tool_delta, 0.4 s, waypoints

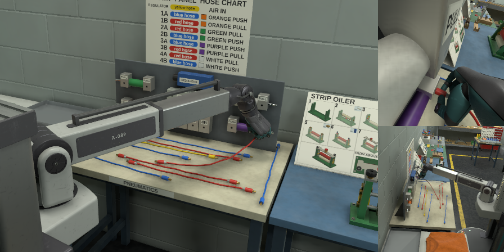R 304 637 1472, -9 88 46, 89 28 -36, 0, tips 15 37 104, 19 60 103, 7 32 70, -8 29 64, -17 31 56. Base. Camera 719, 2 38 93, 100 -4 0

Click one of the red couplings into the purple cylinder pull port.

R496499500500499499500t507525479i506476479m500500500r500500499l501500501 B500500501
